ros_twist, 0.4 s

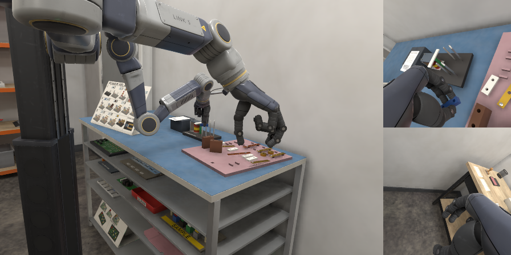R 493 -241 257, 1 0 -100, 100 0 1, 49, tips 15 14 125, 24 79 126, 6 78 125, -10 40 66, -21 40 60. L 414 444 127, 1 0 -100, -5 -100 0, 7, tips 15 -36 124, 24 -57 125, 6 -58 125, -10 -42 56, -22 -41 51. Base. Camera 344 -817 428, 1 97 -25, 100 0 4

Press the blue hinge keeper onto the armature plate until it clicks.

right_twist: {linear: {x: 0.000, y: 0.000, z: 0.000}, angular: {x: 0.00, y: 0.00, z: 0.00}}
right_gripper: {position: 0.049}
right_thumb: {thumb_x: 0.000, thumb_y: 0.000, thumb_z: 0.000}
right_index: {index_x: 0.000, index_y: 0.000, index_z: 0.000}
right_middle: {middle_x: 0.000, middle_y: 0.000, middle_z: 0.000}
right_ring: {ring_x: 0.000, ring_y: 0.000, ring_z: 0.000}
right_little: {little_x: 0.000, little_y: 0.000, little_z: 0.000}
left_twist: {linear: {x: -0.047, y: 0.211, z: 0.022}, angular: {x: 0.00, y: 0.01, z: 0.72}}
left_gripper: {position: 0.000}
left_thumb: {thumb_x: 0.000, thumb_y: 0.000, thumb_z: 0.000}
left_index: {index_x: 0.000, index_y: 0.000, index_z: 0.000}
left_middle: {middle_x: 0.000, middle_y: 0.000, middle_z: 0.000}
left_ring: {ring_x: 0.000, ring_y: 0.000, ring_z: 0.000}
left_little: {little_x: 0.000, little_y: 0.000, little_z: 0.000}
cmd_vel: {linear: {x: 0.000, y: 0.000}, angular: {z: 0.000}}
